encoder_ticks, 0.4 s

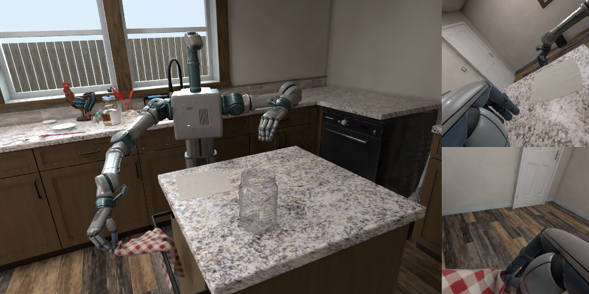R joints 66 34 117 45 -111 -47 67, 785 -306 809, 25 38 -89, 84 -55 0, 0, tips 17 43 121, 21 57 122, 4 51 125, -12 48 120, -27 50 106. L joints 147 89 49 111 -41 -67 -11, 504 272 1056, 18 -20 -96, -64 72 -27, 53, tips 15 -14 122, 21 -81 123, 4 -81 123, -12 -82 120, -27 -84 106. Torso joints 756. Camera 1553 8 1413, -94 7 -34, 9 99 -5
2794,2434,3381,2559,787,1508,2813,0,17,43,121,21,57,122,4,51,125,-12,48,120,-27,50,106,3726,3055,2603,3313,1583,1286,1923,53,15,-14,122,21,-81,123,4,-81,123,-12,-82,120,-27,-84,106,756

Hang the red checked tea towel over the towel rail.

2760,2396,3401,2487,780,1576,2733,0,17,56,115,20,53,121,5,43,121,-12,48,120,-27,50,107,3725,3057,2602,3314,1582,1287,1923,53,15,-13,122,21,-81,123,4,-82,123,-12,-82,120,-27,-83,106,757
